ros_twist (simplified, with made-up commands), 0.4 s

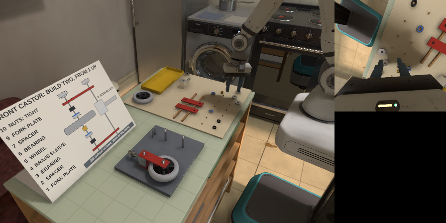R 415 30 880, 0 1 -100, 81 58 1, 40. Camera 87 975 1453, 48 -65 -59, -80 -59 -1

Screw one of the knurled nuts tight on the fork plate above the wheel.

twist: {linear: {x: -0.003, y: -0.075, z: -0.028}, angular: {x: 0.00, y: 0.01, z: 0.06}}
gripper: {position: 0.040}
